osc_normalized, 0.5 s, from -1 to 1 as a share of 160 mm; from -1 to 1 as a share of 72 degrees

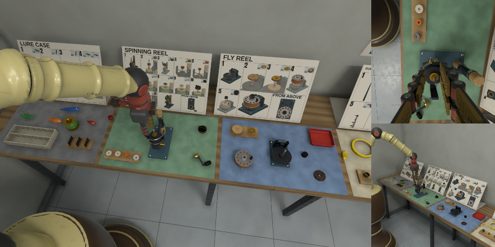R 415 -381 211, 10 3 -99, 97 -21 9, 26. Base. Camera -58 -470 932, 54 -7 -84, -17 -99 -2

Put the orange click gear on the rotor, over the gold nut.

[-0.002, 0.540, -0.422, 0.017, 0.002, 0.044, 0.32, 0.000, 0.000, 0.000]
